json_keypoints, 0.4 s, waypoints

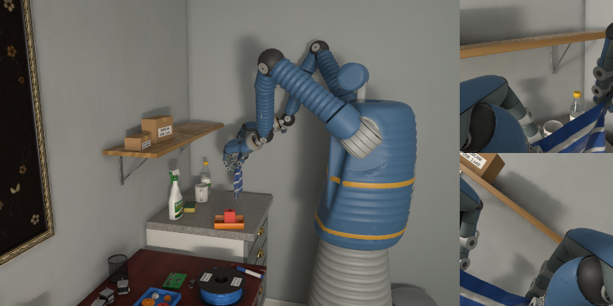R 632 -359 1205, 49 3 -87, 86 16 49, 0, tips 27 66 199, 37 87 201, 7 81 200, -22 81 193. L 622 -193 1149, 17 -47 -87, -97 5 -22, 0, tips 26 -65 199, 38 -85 201, 7 -80 199, -22 -81 194. Camera 128 1709 1637, 26 -94 -21, -96 -27 0
{"right": {"points": [573.1, -362.1, 1309.1, 623.6, -360.2, 1199.9, 640.8, -357.0, 1209.7], "thumb": [27.0, 66.4, 198.7], "index": [36.7, 86.6, 201.3], "middle": [7.1, 81.1, 199.6], "ring": [-21.9, 80.5, 193.5]}, "left": {"points": [601.2, -136.7, 1253.3, 612.0, -192.6, 1147.2, 631.5, -193.6, 1151.5], "thumb": [26.4, -64.9, 198.5], "index": [38.3, -85.0, 201.0], "middle": [6.9, -79.9, 199.5], "ring": [-22.1, -80.8, 193.7]}}

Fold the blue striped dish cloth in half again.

{"right": {"points": [568.2, -378.5, 1288.2, 608.1, -367.7, 1175.1, 626.2, -366.2, 1183.4], "thumb": [29.6, 95.3, 187.4], "index": [36.4, 66.6, 193.2], "middle": [7.9, 72.8, 195.4]}, "left": {"points": [581.5, -155.3, 1262.4, 603.5, -191.4, 1149.7, 622.6, -191.8, 1155.3], "thumb": [29.1, -92.8, 187.8], "index": [36.2, -66.6, 193.9], "middle": [7.8, -73.0, 195.9], "ring": [-22.1, -81.6, 193.7]}}
